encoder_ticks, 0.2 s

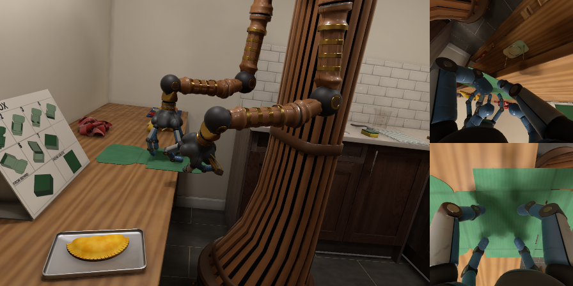R joints -24 -1 4 93 0 -92 -99, 503 -88 876, 0 0 -100, -49 87 0, 100, tips 0 -60 179, 60 0 179, 0 59 179, -59 0 179. L joints -15 -13 22 97 43 -82 -116, 465 155 889, 13 -60 -79, 29 79 -54, 15, tips 0 0 178, 34 0 132, 0 -34 132, -34 0 132. Torso joints 658. Camera 733 1163 1297, -33 -90 -28, -94 30 13
1773,2037,2093,3104,2046,1003,923,100,0,-60,179,60,0,179,0,59,179,-59,0,179,1875,1898,2296,3154,2532,1109,733,15,0,0,178,34,0,132,0,-34,132,-34,0,132,658

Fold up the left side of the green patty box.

1773,2037,2093,3104,2046,1002,923,100,0,-60,179,59,0,178,0,60,179,-59,0,178,1903,1892,2268,3157,2528,1122,750,15,0,0,179,34,0,132,0,-34,132,-34,0,132,657
